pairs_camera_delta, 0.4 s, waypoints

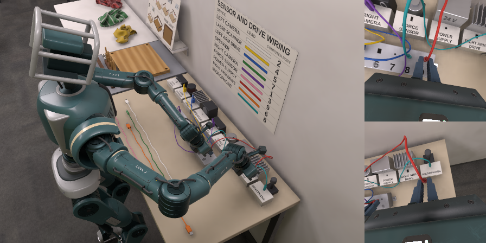R 274 202 1210, 45 46 77, 46 61 -64, 10. L 127 138 1424, 47 44 76, 45 63 -64, 11. Base. Camera 1167, 0 -72 -70

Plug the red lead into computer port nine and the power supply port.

R: grip=-10 | L: position x=+1 y=+10 z=+11 rotation rx=+0.4 ry=-0.1 rz=+1.2 grip=-11 | base forward=+0 left=+0 turn_left=+0.0
